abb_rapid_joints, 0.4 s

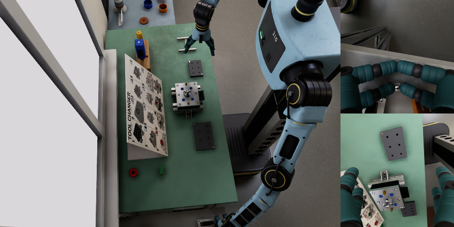R joints 10 74 -43 135 59 -72 -113, 301 -233 1031, 3 13 -99, -98 20 0, 112, tips 19 -66 131, 19 66 131, -19 66 131, -19 -66 131. L joints 13 46 -44 26 -92 41 61, 269 567 759, -1 0 -100, -19 98 0, 0, tips 19 6 108, 19 -6 108, -19 -11 109, -19 12 109. Torso joints 918. Base. Camera 482 577 2106, -1 -41 -91, -100 8 -2
T_ROB_R: MoveAbsJ [9.9,74.4,-42.8,135.4,58.7,-72.5,-113.5], vmax, fine, tool0;
T_ROB_R: g_MoveTo 111.7;
T_ROB_R: Set_thumb [18.7,-66.1,131.3];
T_ROB_R: Set_index [18.6,66.0,131.3];
T_ROB_R: Set_middle [-18.6,66.2,130.9];
T_ROB_R: Set_ring [-18.6,-66.0,131.5];
T_ROB_L: MoveAbsJ [12.7,45.5,-43.7,26.5,-91.6,41.2,60.7], vmax, fine, tool0;
T_ROB_L: g_MoveTo 0.0;
T_ROB_L: Set_thumb [18.6,6.3,108.0];
T_ROB_L: Set_index [18.6,-6.2,108.2];
T_ROB_L: Set_middle [-18.6,-10.9,109.1];
T_ROB_L: Set_ring [-18.6,11.8,109.4];
Set_torso [917.6];
Set_base [0.0,0.0,0.0];

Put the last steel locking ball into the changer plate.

T_ROB_R: Set_thumb [18.7,-66.5,131.3];
T_ROB_R: Set_index [18.6,66.3,131.2];
T_ROB_R: Set_middle [-18.6,65.7,131.4];
T_ROB_R: Set_ring [-18.6,-66.3,131.4];
T_ROB_L: MoveAbsJ [11.6,46.6,-43.8,28.8,-91.7,41.1,62.0], vmax, fine, tool0;
T_ROB_L: Set_thumb [18.6,4.7,106.9];
T_ROB_L: Set_index [18.6,-4.2,106.0];
T_ROB_L: Set_middle [-18.6,-5.6,106.0];
T_ROB_L: Set_ring [-18.6,6.4,105.9];
Set_base [0.0,-0.1,0.0];
